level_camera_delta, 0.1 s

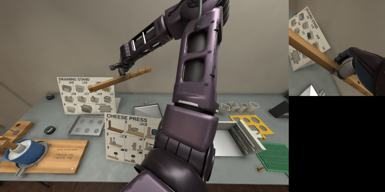R -125 325 486, -3 100 6, -48 -7 88, 11, tips 13 26 104, 21 50 106, 5 51 105, -9 36 47, -18 35 43. Base. Head -55 45. Camera 669, 0 71 71, 100 0 0

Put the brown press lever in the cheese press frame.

R456498488500491501489t504537480i495478489m499484492r500500500l500500500 B500500500 E500500
